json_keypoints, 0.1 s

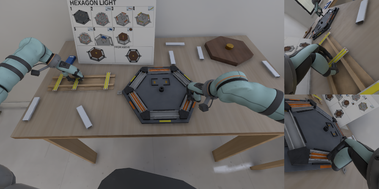R 486 -99 28, 0 0 -100, 79 61 0, 0, tips 18 37 67, 15 39 104, 5 37 62. L 502 435 13, 0 0 -100, -22 98 0, 7, tips 14 -25 91, 15 -53 92, 6 -37 62. Base. Head 12 46. Camera 144 18 493, 57 14 -81, 21 -98 -3
{"right": {"points": [486.1, -99.1, 147.6, 477.8, -104.8, 27.6, 493.6, -92.6, 27.6], "thumb": [17.5, 36.7, 67.5], "index": [14.6, 39.1, 104.2], "middle": [5.0, 36.7, 62.5]}, "left": {"points": [502.0, 435.6, 133.0, 499.3, 448.7, 12.9, 505.2, 421.9, 13.0], "thumb": [14.5, -24.6, 90.6], "index": [14.7, -52.7, 91.9], "middle": [5.5, -36.7, 61.9]}, "base": [0.0, 0.0, 0.000], "head": [0.210, 0.802]}

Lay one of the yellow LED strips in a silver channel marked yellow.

{"right": {"points": [486.1, -99.3, 144.9, 477.5, -105.2, 24.9, 493.4, -93.0, 24.8], "thumb": [18.2, 37.5, 68.0], "index": [13.6, 43.5, 105.4], "middle": [4.8, 36.1, 63.0]}, "left": {"points": [502.2, 435.6, 132.9, 499.9, 446.7, 12.9, 505.0, 423.8, 12.9], "thumb": [14.4, -27.1, 90.6], "index": [14.7, -48.2, 91.5], "middle": [5.5, -36.9, 61.7]}, "base": [0.0, 0.1, 0.000]}
